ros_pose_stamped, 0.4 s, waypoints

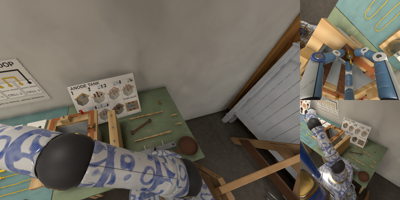R 298 526 224, 0 0 -100, 98 21 0, 27, tips 0 -22 145, 19 8 145, -20 7 145. Base. Camera 15 128 773, 64 -19 -74, -29 -96 0
pose: {position: {x: 0.2976, y: 0.5256, z: 0.2238}, orientation: {x: -0.628, y: -0.778, z: -0.001, w: 0.000}}
gripper: {position: 0.0270}
thumb: {thumb_x: 0.0000, thumb_y: -0.0225, thumb_z: 0.1454}
index: {index_x: 0.0192, index_y: 0.0083, index_z: 0.1448}
middle: {middle_x: -0.0198, middle_y: 0.0073, middle_z: 0.1448}
base: {forward: 0.0000, left: 0.0000, turn_left: 0.000}

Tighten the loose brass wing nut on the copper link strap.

pose: {position: {x: 0.2988, y: 0.5255, z: 0.2245}, orientation: {x: -0.215, y: -0.977, z: -0.002, w: 0.000}}
gripper: {position: 0.0442}
thumb: {thumb_x: 0.0000, thumb_y: -0.0295, thumb_z: 0.1464}
index: {index_x: 0.0253, index_y: 0.0143, index_z: 0.1468}
middle: {middle_x: -0.0261, middle_y: 0.0151, middle_z: 0.1460}
base: {forward: -0.0001, left: 0.0000, turn_left: 0.000}
